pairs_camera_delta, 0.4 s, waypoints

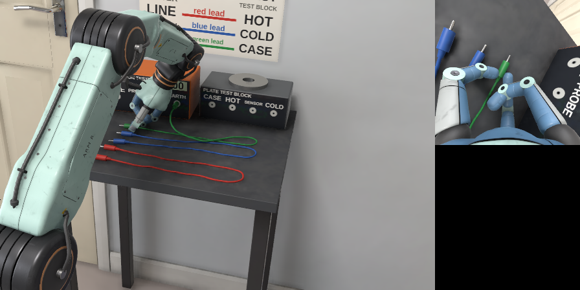R -219 -55 1270, -55 67 49, 12 -52 85, 15, tips 0 -25 132, -18 -10 95, 0 1 141. Camera 1366, 6 -88 -47

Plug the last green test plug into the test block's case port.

position x=+1 y=-2 z=+3 grip=+6 thumb thumb_x=+0 thumb_y=+0 thumb_z=+0 index index_x=+0 index_y=+0 index_z=+1 middle middle_x=-10 middle_y=+1 middle_z=+6
